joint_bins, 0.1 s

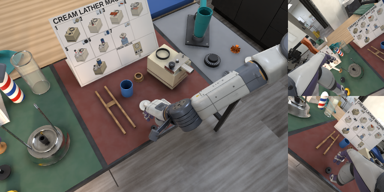R joints 100 42 -125 122 39 -58 95, 503 -143 62, 0 -1 -100, 99 12 0, 38, tips 15 21 125, 24 73 125, 6 73 126, -10 40 66, -22 39 59. L joints 96 47 -57 101 71 -103 46, 564 233 408, 0 0 -100, -100 0 0, 96, tips 15 12 123, 21 -106 124, 4 -106 125, -13 -107 122, -28 -104 102. Torso joints 678. Camera 227 82 794, 45 -29 -84, -54 -84 0

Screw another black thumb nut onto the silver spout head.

125 128 127 127 124 130 127 100 128 128 128 128 128 128 128 128 128 128 128 128 128 128 128 128 128 128 128 128 128 128 255 128 128 128 128 128 128 128 128 128 128 128 128 128 128 128 128
